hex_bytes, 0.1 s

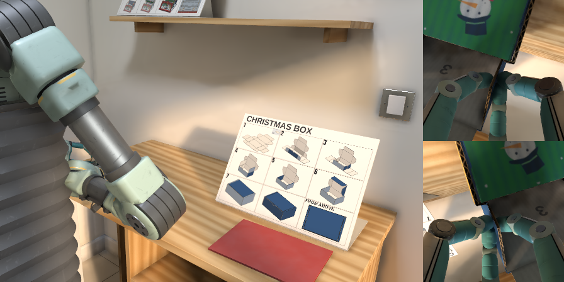R -217 433 976, 35 35 87, -52 -69 49, 1, tips 0 -9 143, 6 6 143, -8 -2 141. L -369 433 1097, 77 36 52, -59 70 40, 5, tips 0 14 145, 8 -4 146, -8 4 143. Base. Camera 540, 1 31 95, 100 -3 0

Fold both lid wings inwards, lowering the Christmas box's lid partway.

800800800800800800F8080080080080C7F77F780080D80180A8087BE800800800EEC8008147FC80F7F67FB7EC7F2801800800800
